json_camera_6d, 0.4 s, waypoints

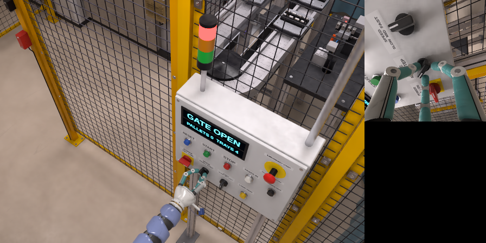R 74 219 1453, 58 -65 49, -63 2 78, 26, tips 0 -19 147, 20 11 147, -18 11 147. Camera 2390, 1 -60 -80
{"arm": {"position": [0.074, 0.219, 1.453], "rotation": [0.512, 0.764, 0.394, -0.630, 0.022, 0.776], "gripper": 0.026, "thumb": [0.000, -0.019, 0.147], "index": [0.020, 0.011, 0.147], "middle": [-0.018, 0.011, 0.147]}}

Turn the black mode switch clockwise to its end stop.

{"arm": {"position": [0.074, 0.219, 1.453], "rotation": [0.512, 0.764, 0.394, -0.630, 0.022, 0.777], "gripper": 0.014, "thumb": [0.000, -0.018, 0.146], "index": [0.012, 0.008, 0.147], "middle": [-0.010, 0.006, 0.147]}}
